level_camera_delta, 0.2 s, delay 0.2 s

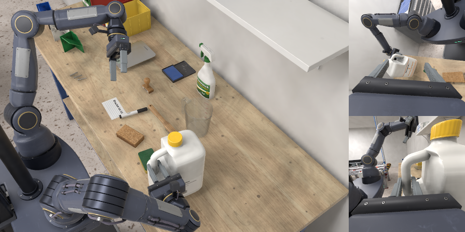R -81 979 639, -44 1 90, 90 -2 44, 24. L -206 805 907, 5 53 -85, -48 76 44, 98. Camera 1218, -1 75 66, 100 1 0

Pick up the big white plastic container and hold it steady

R405498527502488497476 L518512472519555445496
